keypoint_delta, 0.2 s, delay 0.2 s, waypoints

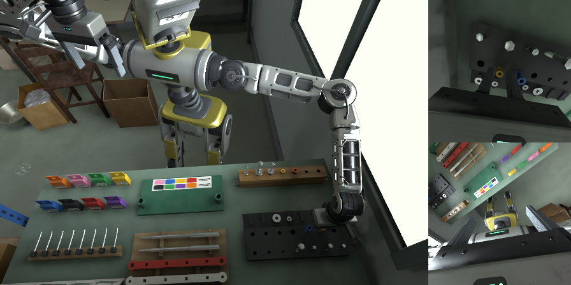R -298 337 485, 0 100 0, -94 0 33, 110. L 309 821 237, 0 100 0, -100 0 -5, 28. Base. Camera 881, -5 81 59, 100 6 0

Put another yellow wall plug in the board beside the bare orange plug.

R499500500 L500500501528499501472499498 B500500500
